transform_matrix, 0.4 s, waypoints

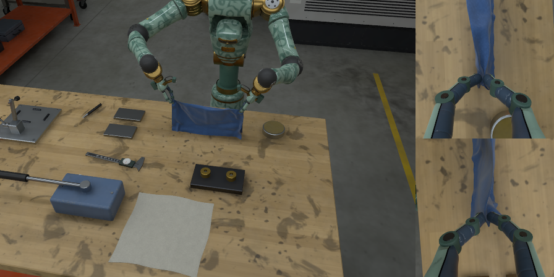R 422 -171 1018, 1 46 -89, 100 -3 -1, 0, tips 0 -3 98, 0 7 98. L 433 99 1018, -5 -46 -89, -99 11 0, 0, tips 0 3 97, 0 -8 98. Camera 1512 157 1829, -73 -13 -67, -17 99 0
right matrix: 0.029 1.000 0.008 0.422 0.886 -0.029 0.463 -0.171 0.463 -0.006 -0.887 1.018; gripper: 0.000; thumb: 0.000 -0.003 0.098; index: 0.000 0.007 0.098
left matrix: -0.095 -0.994 -0.049 0.433 -0.881 0.107 -0.460 0.099 0.463 0.000 -0.887 1.018; gripper: 0.000; thumb: 0.000 0.003 0.097; index: 0.000 -0.008 0.098

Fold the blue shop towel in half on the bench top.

right matrix: -0.002 1.000 -0.010 0.416 0.874 0.007 0.485 -0.171 0.485 -0.008 -0.874 1.049; thumb: 0.000 0.007 0.093; index: 0.000 -0.008 0.092
left matrix: -0.099 -0.993 -0.063 0.421 -0.864 0.117 -0.489 0.100 0.493 0.006 -0.870 1.049; thumb: 0.000 -0.006 0.092; index: 0.000 0.006 0.092
